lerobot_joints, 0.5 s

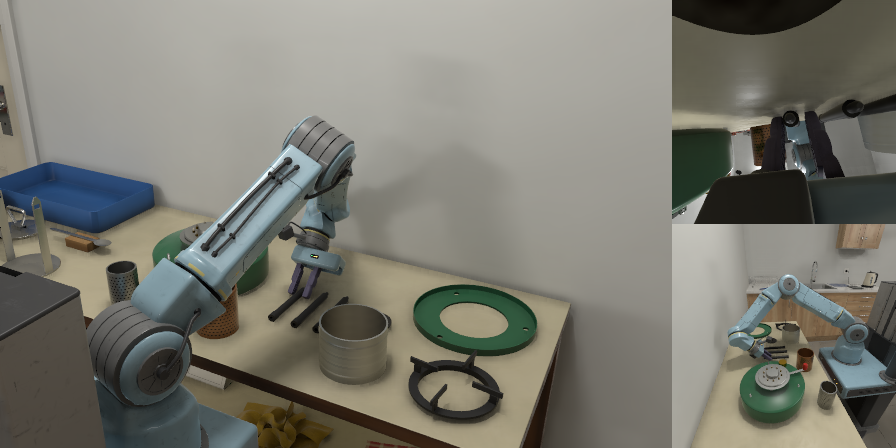R joints 18 56 33 87 -53 109 -14, 507 16 15, -71 0 -70, 0 -100 0, 22. Torso joints 455. Camera -472 -569 668, 81 41 -41, 46 -89 1
{"j1.pos": 18.1, "j2.pos": 56.4, "j3.pos": 33.1, "j4.pos": 87.1, "j5.pos": -52.6, "j6.pos": 109.0, "j7.pos": -14.0, "grip.pos": 30, "t1.pos": 455.0}

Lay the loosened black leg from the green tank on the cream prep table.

{"j1.pos": 21.5, "j2.pos": 43.0, "j3.pos": 36.4, "j4.pos": 92.6, "j5.pos": -48.1, "j6.pos": 101.5, "j7.pos": -11.2, "grip.pos": 71, "t1.pos": 455.0}
